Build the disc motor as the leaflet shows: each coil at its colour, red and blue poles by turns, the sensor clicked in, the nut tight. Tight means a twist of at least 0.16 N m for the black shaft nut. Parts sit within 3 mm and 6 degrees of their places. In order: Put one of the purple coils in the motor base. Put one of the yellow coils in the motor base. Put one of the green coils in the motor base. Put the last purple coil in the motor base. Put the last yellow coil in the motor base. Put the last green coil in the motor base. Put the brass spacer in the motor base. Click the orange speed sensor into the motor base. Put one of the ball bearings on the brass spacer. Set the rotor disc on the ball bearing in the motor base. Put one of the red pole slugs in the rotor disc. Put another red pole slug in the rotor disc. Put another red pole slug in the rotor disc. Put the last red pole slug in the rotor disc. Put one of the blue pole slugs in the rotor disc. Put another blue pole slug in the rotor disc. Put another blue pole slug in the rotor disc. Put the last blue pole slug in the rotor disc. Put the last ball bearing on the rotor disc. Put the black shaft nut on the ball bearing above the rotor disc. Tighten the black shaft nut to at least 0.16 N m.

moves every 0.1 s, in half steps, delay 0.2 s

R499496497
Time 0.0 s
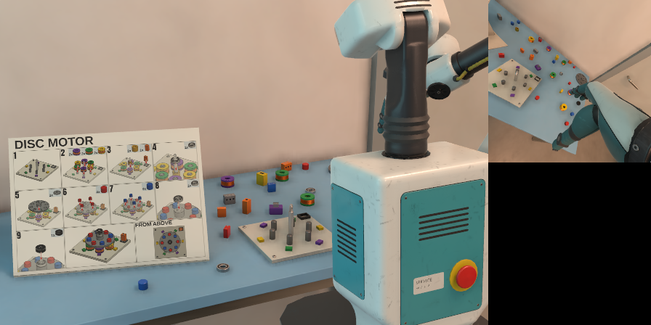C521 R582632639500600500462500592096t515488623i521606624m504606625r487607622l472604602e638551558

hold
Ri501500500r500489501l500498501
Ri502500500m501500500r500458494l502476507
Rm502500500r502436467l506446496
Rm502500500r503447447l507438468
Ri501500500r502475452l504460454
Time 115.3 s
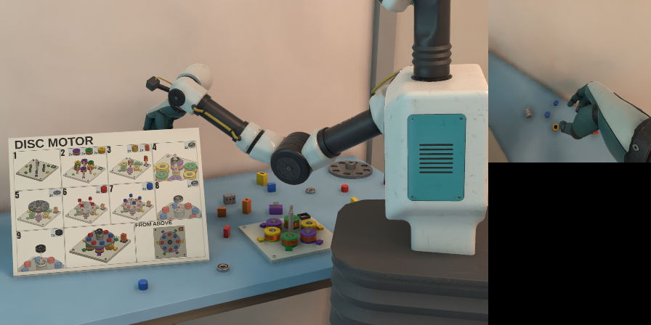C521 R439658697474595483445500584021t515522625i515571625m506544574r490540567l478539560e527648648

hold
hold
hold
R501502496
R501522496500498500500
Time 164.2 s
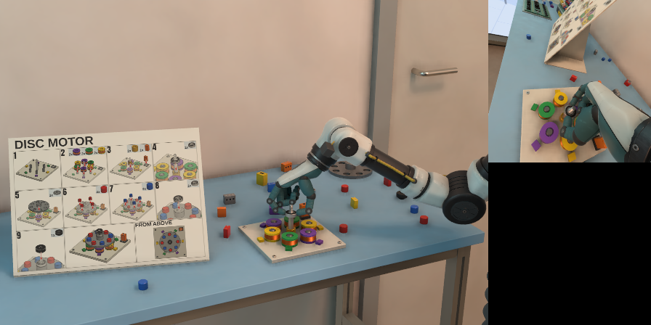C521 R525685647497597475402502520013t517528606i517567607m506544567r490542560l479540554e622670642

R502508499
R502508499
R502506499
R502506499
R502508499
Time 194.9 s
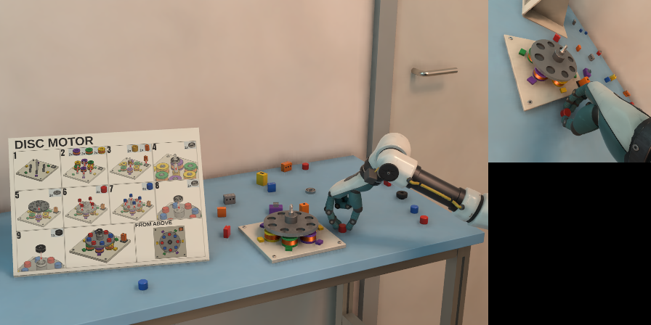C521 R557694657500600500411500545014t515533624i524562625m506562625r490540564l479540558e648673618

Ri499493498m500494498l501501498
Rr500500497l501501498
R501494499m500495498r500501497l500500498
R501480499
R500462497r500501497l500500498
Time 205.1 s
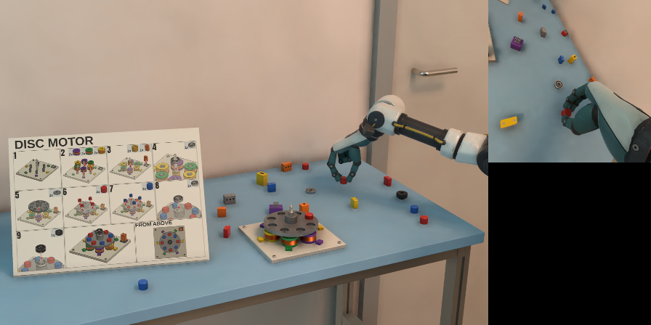C521 R565686718500600500410500545013t515534624i524561624m507562625r490541558l479539553e647649657

R442464416500500500500t500509498m499494498r500501499l500501499
R436484408t500510497i499496499
R437492409t500507498i499498500m500495498r500501499l500501499
R437494409501500501500
R439496411l500501500
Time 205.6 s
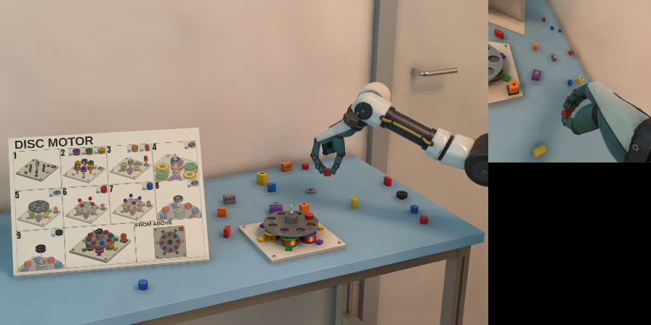C521 R550675698500600500410500545013t515534624i524561624m506562625r490542556l478541551e637649647

R441496416
R447494425
R455494432503500500500
R457496434
R455498435
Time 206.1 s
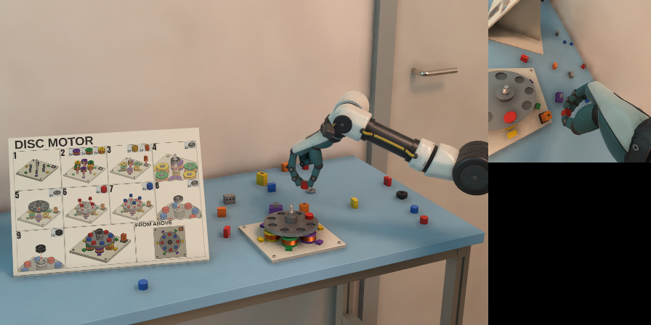C521 R534675677500600501411499545013t515534624i523561625m507562625r490543556l478542551e625648631

R455498435
R459506439
R466514448
R482522469
R497526489
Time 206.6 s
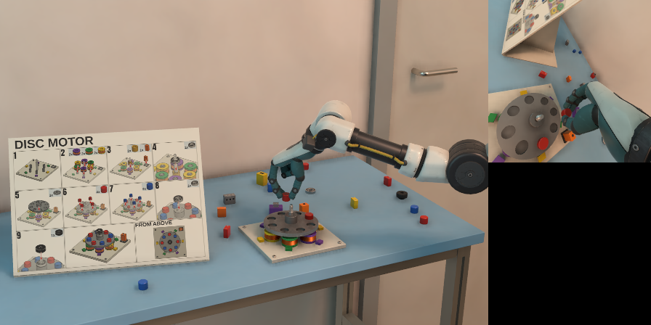C521 R522676660500600502411499545013t515534624i523561625m507562625r490543556l478542551e617643619

R503520500
hold
R501496499
hold
hold
R503496497
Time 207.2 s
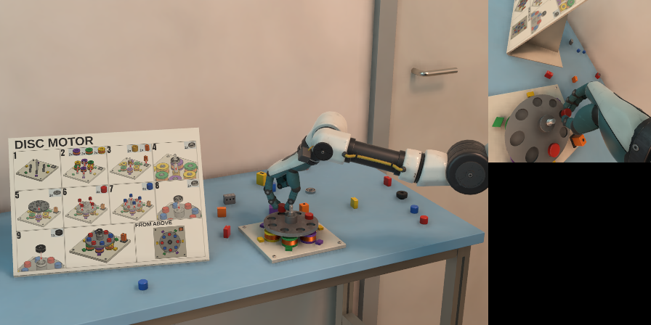C521 R520681658500600502411499545013t515534624i523561625m507562625r490543556l478542551e616642617

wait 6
R501500499
R501504499
R501504499
R503504497
R503504497
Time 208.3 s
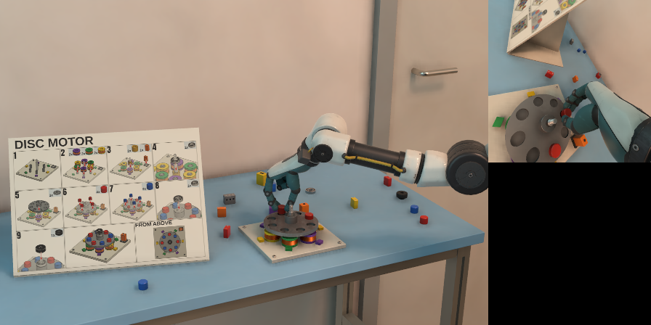C521 R520682658500600502411499545013t515534624i523561625m507562625r490543556l478542551e616642617

R503502497
Rt499506498m499495498
hold
hold
Rt500503499i500499499m500497499
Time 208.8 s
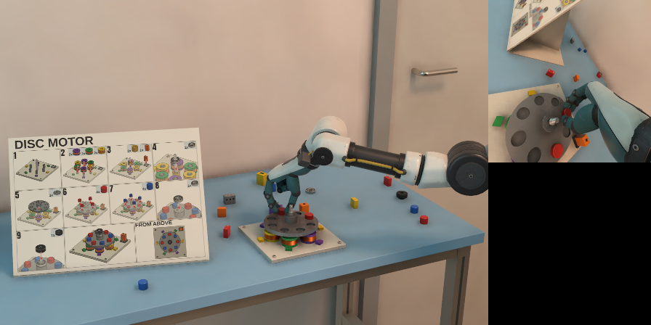C521 R520684658500600502411499545013t515534624i523561625m506562625r490543556l478542551e616643617

Rt501500500i500501500m501500500
Rt500498500i500503500m501502500
Rt500498500m500503500
Rm500502500
Rt500499500
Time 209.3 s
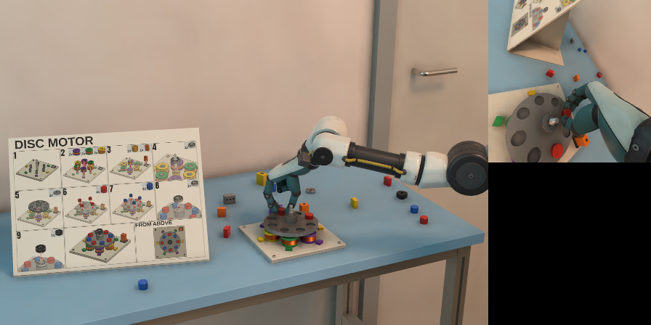C521 R520684658500600502411499545017t516532624i523563625m507564625r490543556l478542551e616643617

Rt500498500r500497503l500500503
Rr500498506l501498505
Rr500499505l501497505
Ri500501501r500500503l501498504
Rr500500502
Rr500500502l500500502
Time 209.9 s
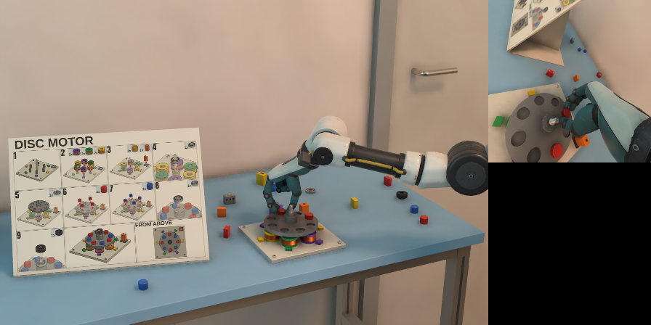C521 R520684658500600502411499545020t515529624i523564625m506565625r490540561l478540555e616643617

Rt500499501r500500502
Rr500500502l500500502
Rr500500502
R503488497r500500502
R503478497
R507466498t500495500i500505500m500505500
R516458498
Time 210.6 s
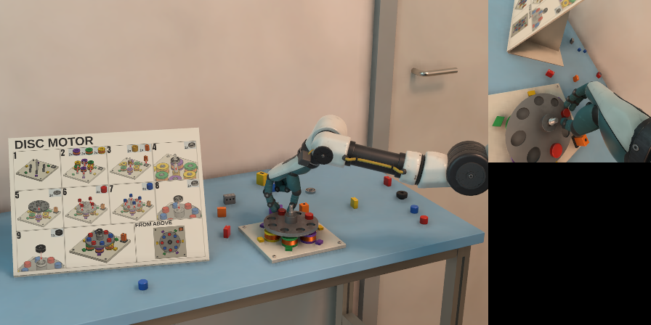C521 R520683658500600502411499545022t515528625i523565626m506565625r490540565l478539559e616643617

R533458501500502500500
R554462504m500502500
R574472507500504500500
R589486508500506500500
R599498509499506499500
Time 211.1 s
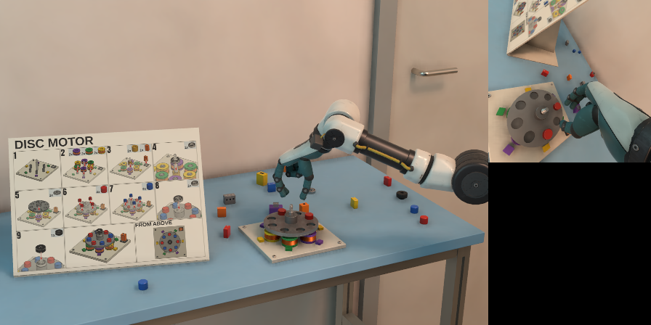C521 R529673659499600502411498546032t515524625i523570626m506570625r490540566l478539559e620648618

R602504509499506499500
R605508509499506499500
R606510510500506497500
R608508512500506497500
R609508510499506499500
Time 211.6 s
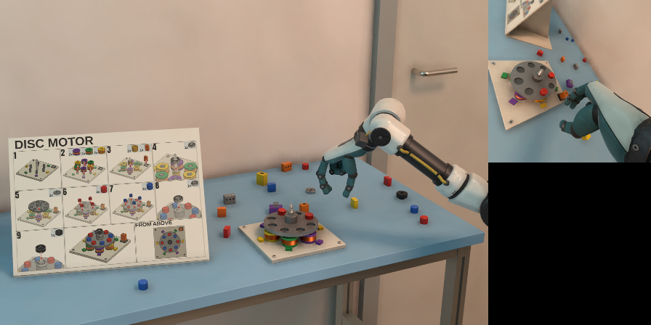C521 R555674662499600502414498551032t515523625i523570626m507570625r490540566l478539559e638665622

R608508512499506499500
R608508512499506499500
R608508512499506499500
R608508512499506499500
R592506508499506499500
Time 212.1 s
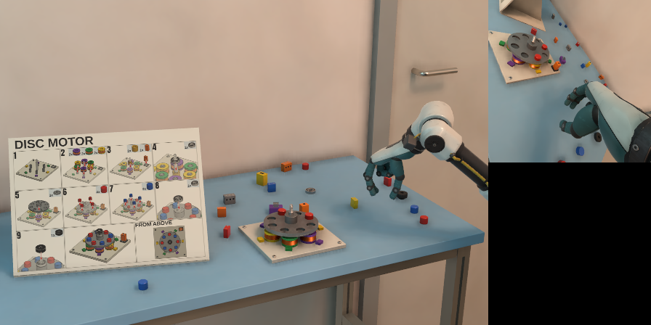C521 R584677665499600502417498556032t515523625i523570626m506570625r490540566l478539559e665674634

R571504504
R551502504497504500500
R542506502
R530516498
R515518495499500499500
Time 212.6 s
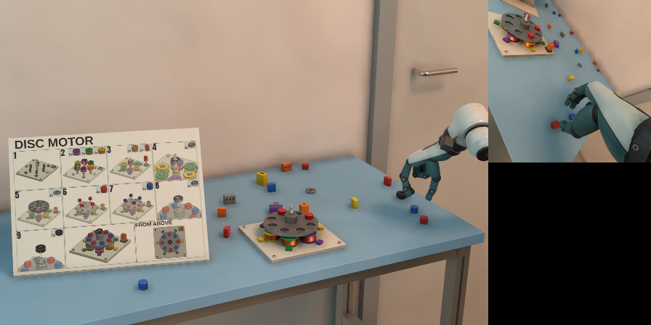C521 R605679668499600501420499560032t515523625i523570626m506570625r490540566l478539559e699660658

R506510497
hold
hold
hold
hold
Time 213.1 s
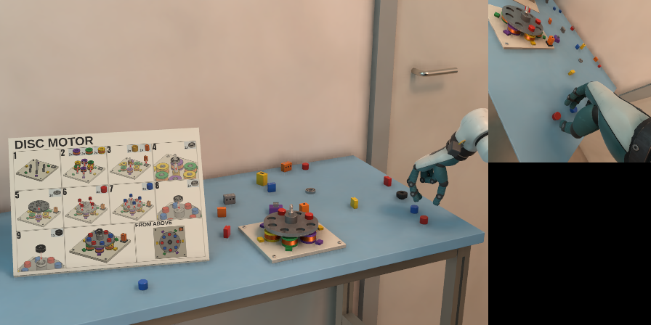C521 R608682668500600500420500560032t515523625i523570626m506570625r490540566l478539559e707648667

R494498497
hold
R494498497
R497498497
hold
hold
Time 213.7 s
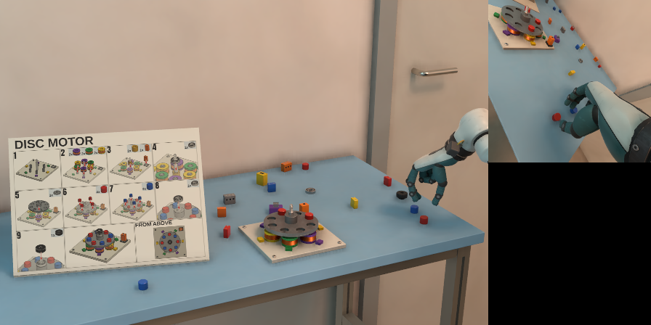C521 R608682668500600500420500560032t515523625i523570626m506570625r490540566l478539559e706651665

hold
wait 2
R497514497
R499530499
R499538499
R499540499
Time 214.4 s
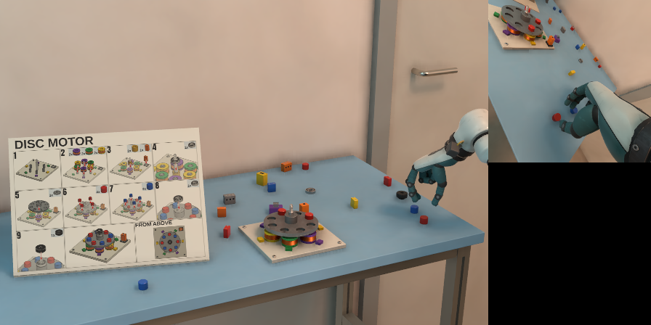C521 R608683668500600500420500560032t515523625i523570626m506570625r490540566l478539559e706654663

R499536499
R500528497
R500514497
R500504497
hold
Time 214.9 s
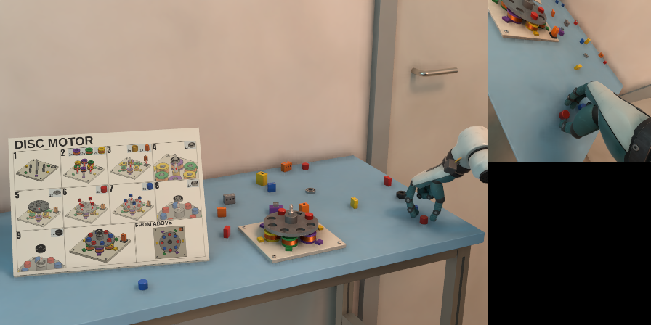C521 R607693668500600500420500560032t515523625i523570626m506570625r490540566l478539559e706664653

Rt500508500i500493500m500494500
Rt500512500i500488500m500488500
Rt500507500i500493500m500493500
Rt500507498i500496499m500497499l501500499
Rt501511497i499496498m500497498r500500497l501500497
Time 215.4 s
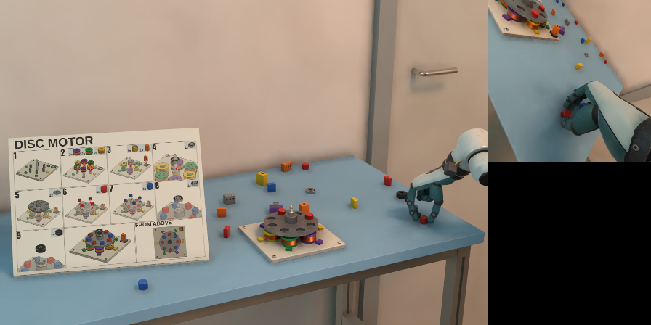C521 R608694668500600500420500560017t515531625i524562626m507563626r490540566l478539559e706664652

Rt501514495i499493497m499495497
Ri499493498m499494498
Rt501507498i499495499m500495499r500500497l500500498
Rl501500498
Rm500496498r500500497l501501498
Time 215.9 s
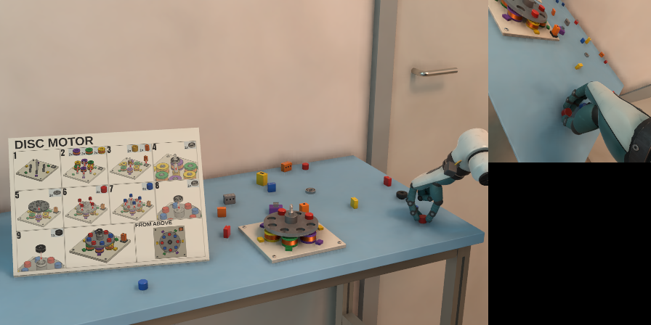C521 R608694668500600500420500560013t515534624i524561625m506562625r490540563l479539557e706664652

Rr500500497l500501498
R500494497
R500474497r500501497l500500498
R496450496
R477430492m500497499l500501498
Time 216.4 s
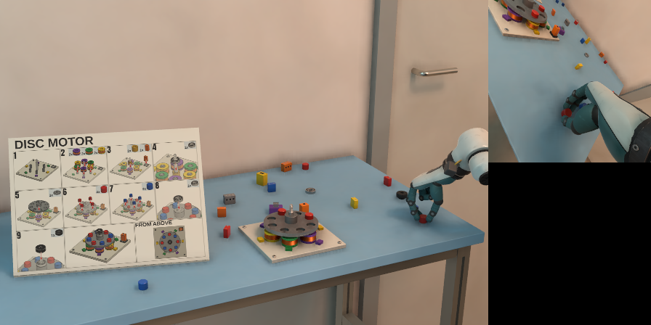C521 R608693668500600500420500560013t515533624i523561626m506562625r491540559l479540553e706664652

R459424488r499501499
R442442483500498500500
R432468479
R426480476t500509497m500496498r500501499
R417478474503498500500m500496499
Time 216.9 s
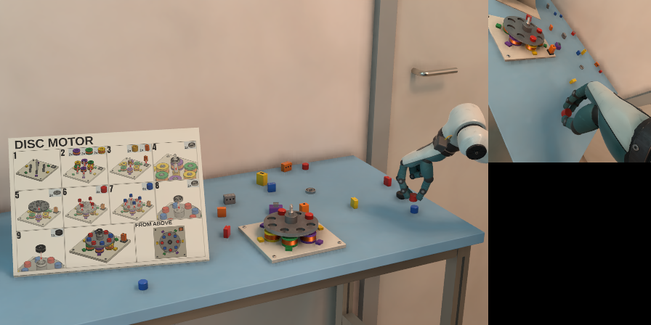C521 R598678666500600500419500559013t515533624i523561626m506562625r490542557l478541551e691668651

R406476471503496500500t501510497i500495498r500501499
R402474470t501511497i499494498m500495498
R400474468501498501500m500494498
R400474468503496503500t501512497
R402474470
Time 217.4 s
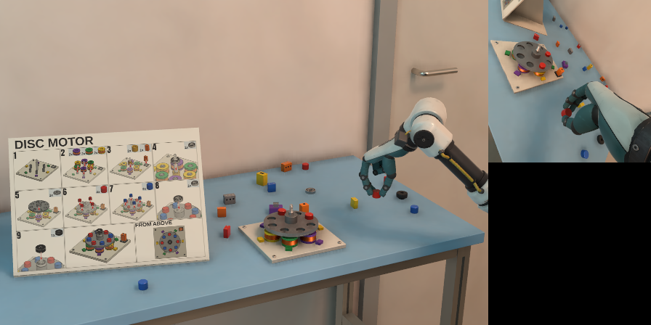C521 R573673659500600500418500557013t514534624i524561625m506562625r490543556l478541551e655674625

R402472470501498501500
R402472470501498501500
R402474470
R402474470503498503500
R405474472502498504500
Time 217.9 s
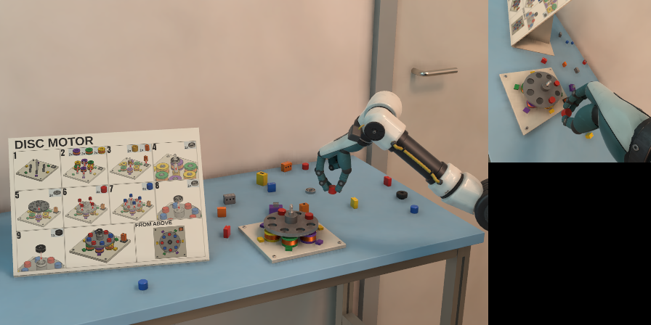C521 R546666651500600501416499555013t514534624i523561625m506562625r490543556l478541551e631662612

R409476474500498503500
R413482475500498503500
R417492476502498504500
R439526480
R466564489
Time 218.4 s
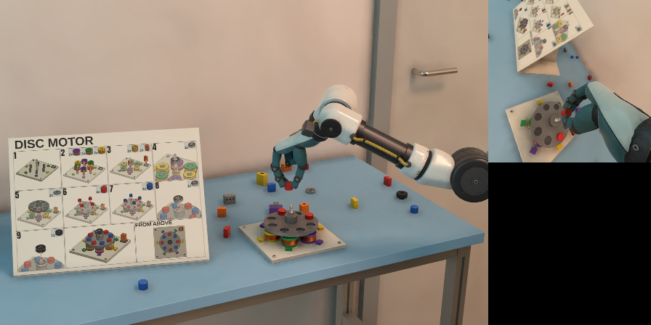C521 R521661644499600502415498553013t514534624i523561625m506562625r490543556l478541551e615643608

R487582496499500501500
R499572501
R504556501
R506542500
R503520500
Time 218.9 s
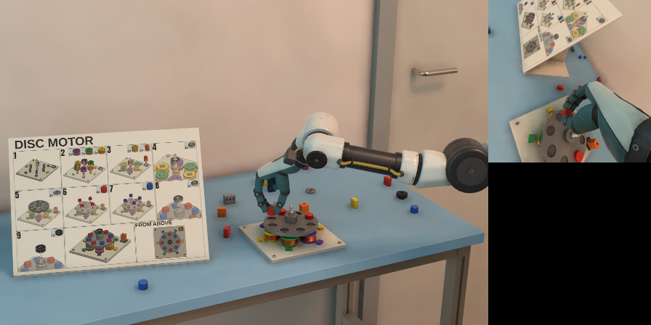C521 R514678642499600502415498552013t514534624i523561625m506562625r490543556l478541551e612637607

hold
hold
hold
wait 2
R507496498
hold
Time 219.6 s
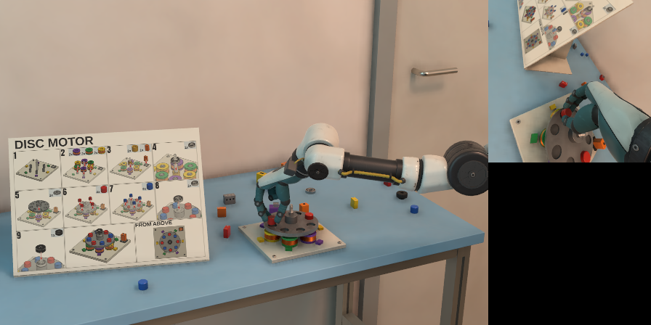C521 R514682642498600502415497552013t514534624i523561625m506562625r490543556l478541551e613639607

hold
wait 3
Rt502511496m500494497
hold
hold
hold
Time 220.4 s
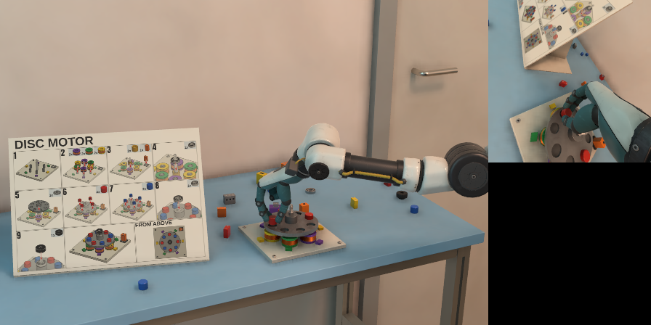C521 R514682642498600502415497552013t515534624i523561625m506562625r490543556l478541551e613640607

hold
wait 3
R501498496
R501500496
R501502499
R501504499
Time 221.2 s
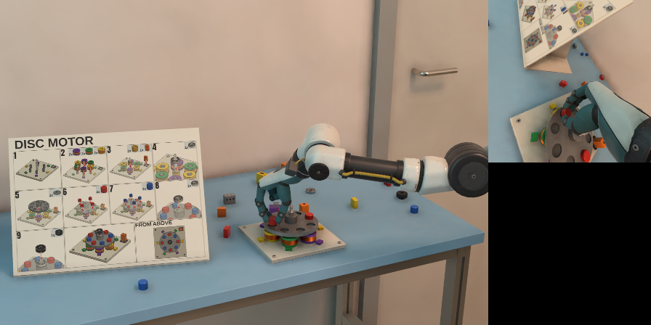C521 R514682642498600502415497552013t515534624i523561625m507562625r490543556l478541551e613640607

R501502499
R503498497
hold
hold
hold
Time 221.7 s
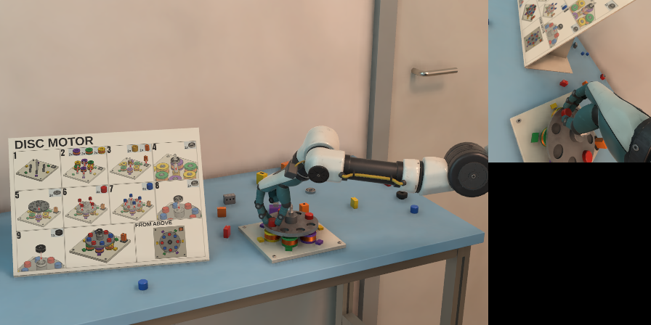C521 R514683642498600502415497552013t515534624i523561625m507562625r490543556l478541551e613639607

Rt501506499i500497499m500497499
Rt500499500i500499500m500499500
Rt500498500i500502500m500502500
Rt500497500i500504500m500503500
hold
Rt500499500i500502500
Rt500499500i500501500r500498503l500499503
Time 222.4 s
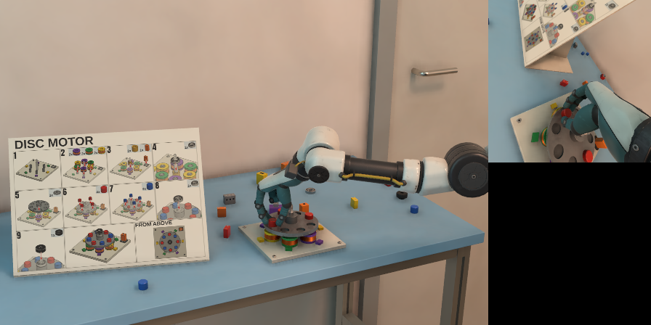C521 R514684642498600502415497552017t515531624i524563625m507564625r490543556l478541551e613640607

Rt500499500r500498506
Rr500499505l501497504
Rt500499500r500500503l501499505
Rt500499500r500500502
Rr500500502
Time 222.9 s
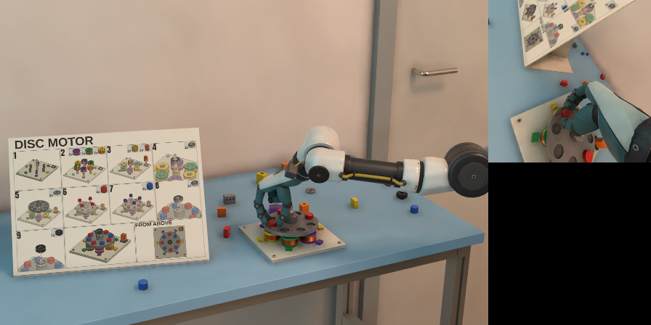C521 R514684642498600502415497552020t515530624i524565625m507565625r490541561l478540554e613640607

Rr500500502l500500502
Rr500500502
Rr500500502
R503490497r500500502
R503480497
R503468497r500499501
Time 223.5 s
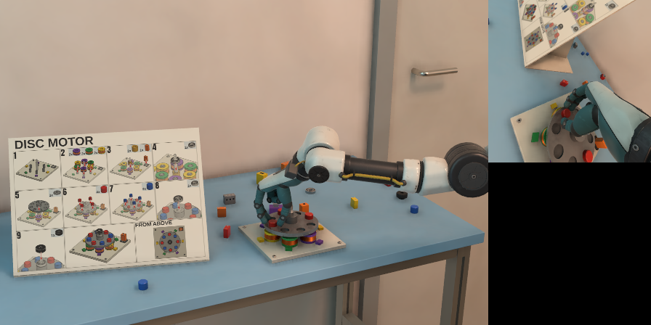C521 R514683642498600502415497552021t515529624i524565625m507565625r490541565l479539559e613640607

R501458499
R501454499
R503454497
R503466497
R501480499
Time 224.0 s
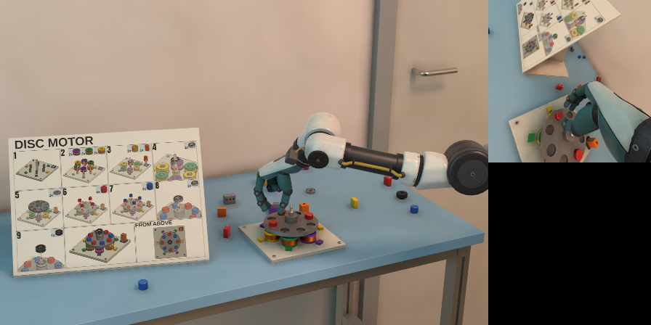C521 R514675642498600502415497552021t515529624i524565625m507565625r490540566l479539559e613638607

hold
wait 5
Rt500499501i500502501
Rt500490502i499512502m499493496
Rt500476502i497527502m498480476
Rt500466499i494533499m499478459
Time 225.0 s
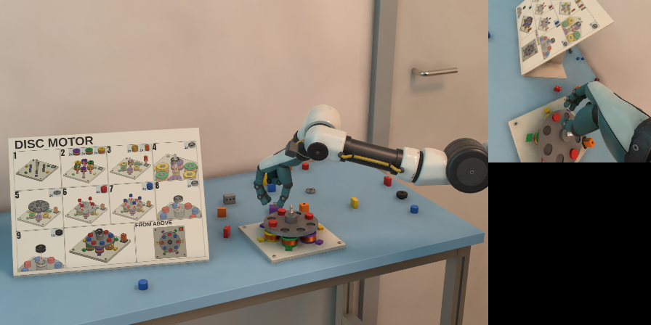C521 R514672642498600502415497552022t515529624i524565626m507565625r490540566l479539559e612637607

Rt500468497i495529496m500487461
Ri497516496m501498473
Ri496507498m501499490
Ri497502499m501500495
Rm500500497
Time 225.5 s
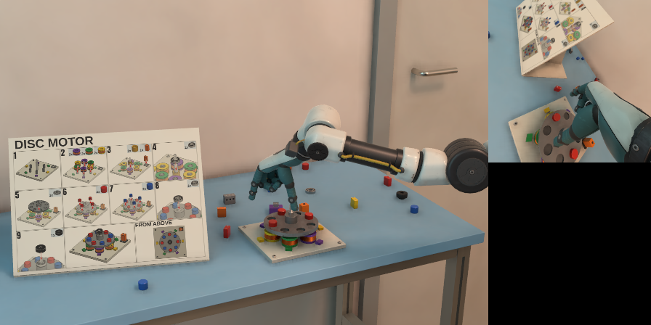C521 R514672642498600502415497552068t515490624i518604625m506543580r490540566l479539559e612637607

Rm500501498
R509486503t501516501i500490501
R519470515i500488501
R527466526501506501500t500514501i500488501
R535480533500518503500t500511500i500489500
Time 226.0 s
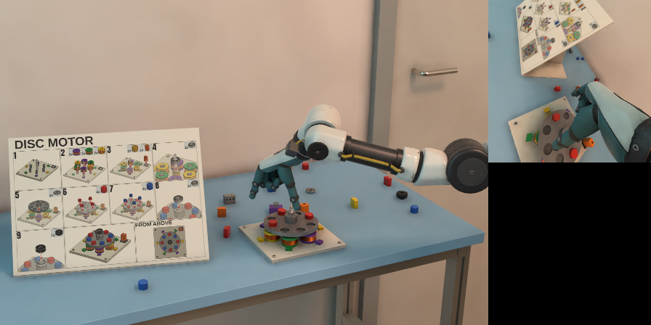C521 R515671643498600502415497552067t515491624i515602625m506543574r490540566l479539559e612638607

R542496537499526501500t500514500i500489500
R546502544500526503500t500513500i500490500
R552504553500526503500t500511500i500490500
R561506558500528503500t500509500i500489500
R565506565500530503500t500501500i500495500
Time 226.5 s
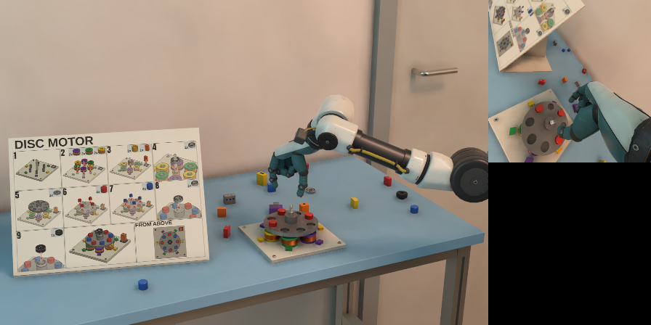C521 R524667653496600503424495565034t515514625i515582626m506543574r490540566l479539559e617645610

R569508569500532503500t500503499i500495499m500500499r500500499
R572506572500532503500t500502500i500495500m500501500r500501500
R574506573499534501500
R574506576499534504500t500503500r500500501
R574506576499534504500t500504499i500495499r499500500
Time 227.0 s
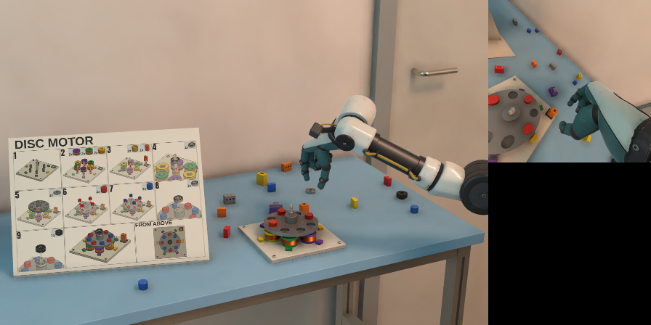C521 R542670671494600504446494584021t515521624i515572625m506543574r490540565l479539559e626655619

R575508575500534503500t499502500i499499500r500499500
R575508575500534503500m500499500
R575508575500534503500
R575506575500536503500
R575506575499536504500r500501500
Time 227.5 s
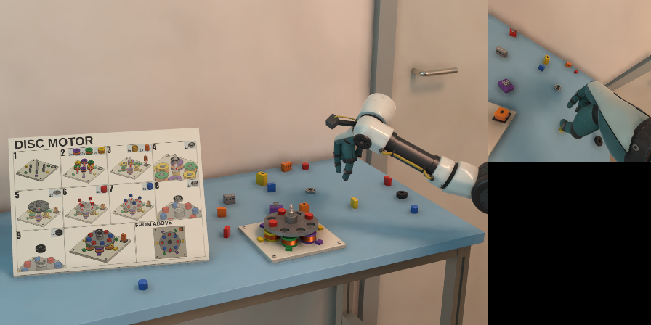C521 R561673692491600505475493597016t515525624i515568626m506544574r490540566l479539559e637660633

R575506575499534504500
R572506575500534503500
R575506575500534503500
R574506573500534503500
R574506573500534503500
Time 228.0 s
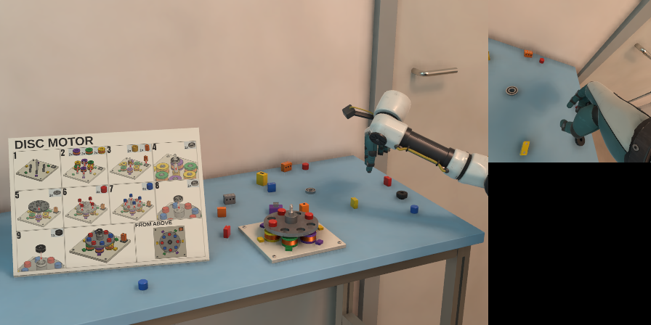C521 R581676713490599507508494599016t515525624i515568626m506543574r490540566l479539559e650660647

R575508575499534504500
R575506575499534504500
R574504573500534503500
R571506571500534503500
R567504566500532503500
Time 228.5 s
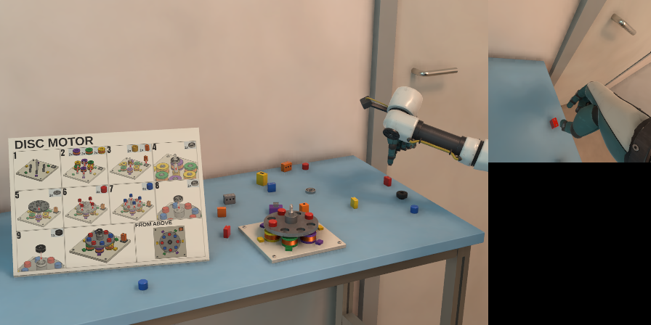C521 R601679734489599509539496592016t515525624i515568626m506543574r490540566l479539559e660654660

R558504558500526503500
R549502547500522503500
R538500533501516501500
R525498521501512501500
R519498515501510501500
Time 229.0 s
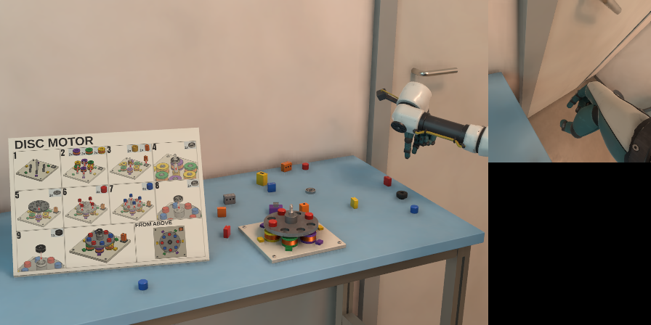C521 R617681752489599511563498578016t515525624i515568626m506543574r490540566l479539559e662646666

R517498514500508500500
R519498512500506500500
R514496508501504501500
hold
hold
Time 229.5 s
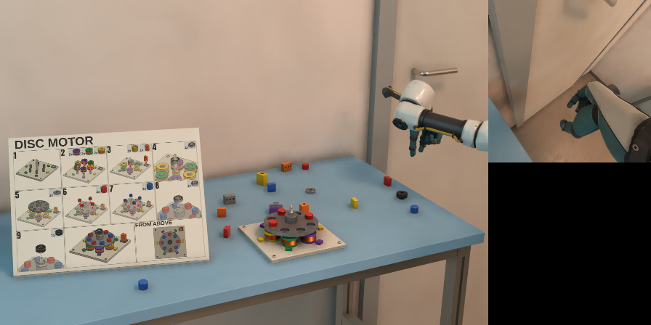C521 R622682757489599512569499572016t515525624i515568626m506543574r490540566l479539559e660643668

hold
hold
hold
R501494496
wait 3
B502500501
B508498504
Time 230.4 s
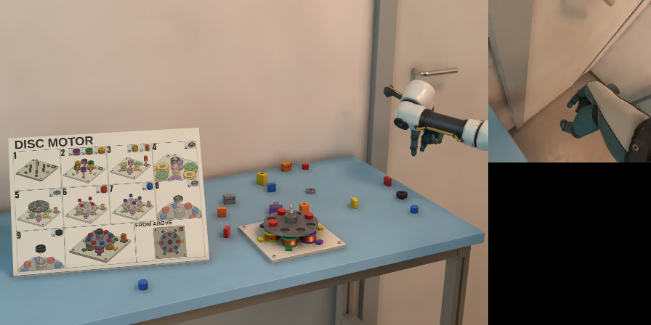C521 R623682758489598513570499572016t515525624i515568626m506543574r490540566l479539559e660643668

B517497509
B525495513
B533494517
B539493520
B543492523
